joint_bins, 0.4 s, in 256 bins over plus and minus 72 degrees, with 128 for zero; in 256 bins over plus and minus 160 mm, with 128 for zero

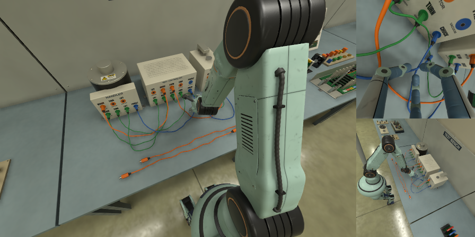R joints 9 25 133 13 -28 57, 484 -115 58, 63 -23 -74, 6 -94 34, 22, tips 0 -19 146, 16 9 146, -16 9 146. Torso joints 280. Base. Head -22 55. Camera 39 183 670, 53 -22 -82, -38 -93 0

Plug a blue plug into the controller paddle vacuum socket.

128 132 127 126 125 130 39 128 128 128 128 128 128 128 128 128 128 128 128 128 128 128
